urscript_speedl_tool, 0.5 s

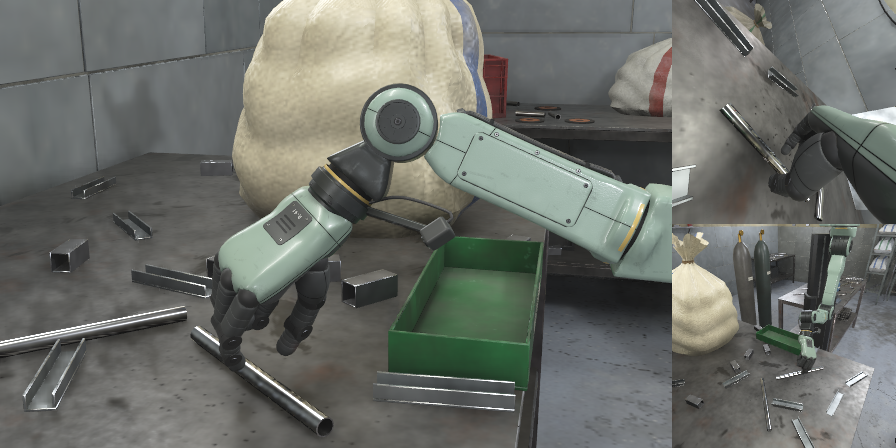R -78 335 755, -20 92 33, -83 2 -56, 22, tips 19 27 149, 20 84 150, 8 52 90, -13 48 80. Camera 373, 0 26 96, 100 1 0

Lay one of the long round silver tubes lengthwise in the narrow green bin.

speedl(in_tool([0.007, 0.000, 0.023, 0.00, 0.00, 0.00]), a=5)
rq_move(207)
set_thumb([0.000, 0.000, 0.000])
set_index([0.000, 0.000, 0.000])
set_middle([0.000, 0.000, 0.000])
set_ring([0.000, 0.000, 0.000])
